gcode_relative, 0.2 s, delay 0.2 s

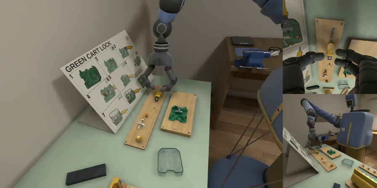R 614 -16 47, 1 28 -96, -100 3 -1, 28, tips 0 -26 159, 15 24 160, -15 24 160. Camera 487 543 475, 28 -74 -62, -95 -30 -8

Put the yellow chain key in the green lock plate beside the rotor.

G91 G1 X-1.1 Y0.7 Z-12.2 A-0.4 B0.0 C0.5 S28.6
